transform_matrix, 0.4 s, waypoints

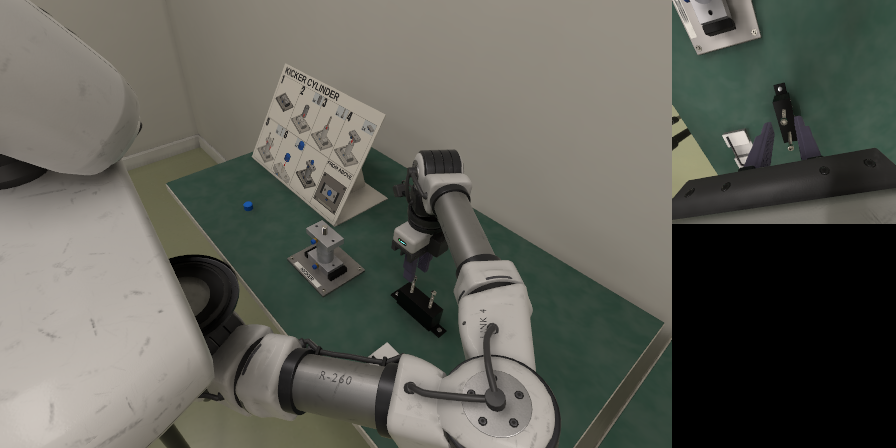R 642 5 111, 0 0 -100, 100 8 0, 29. Base. Camera 231 -327 669, 42 62 -66, 83 -55 1
matrix: -0.084 0.996 0.001 0.642 0.996 0.084 0.000 0.005 0.000 0.001 -1.000 0.111; gripper: 0.029
base: 0.000 0.000 0.000

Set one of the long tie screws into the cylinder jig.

matrix: -0.084 0.996 0.002 0.642 0.996 0.084 0.000 0.004 0.000 0.002 -1.000 0.095; gripper: 0.021
